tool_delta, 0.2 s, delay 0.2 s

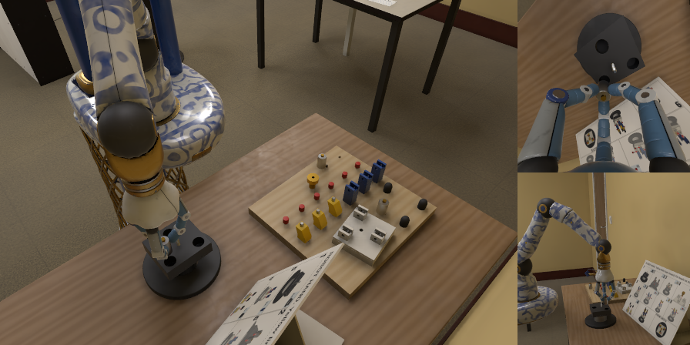R -178 568 397, -1 100 0, 93 1 -38, 16, tips 0 -17 145, 14 8 145, -13 8 145. Base. Camera 704, -1 71 71, 100 2 0

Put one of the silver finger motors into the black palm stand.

R501500506500499500485t500513493i484491491m518490489 B500500500
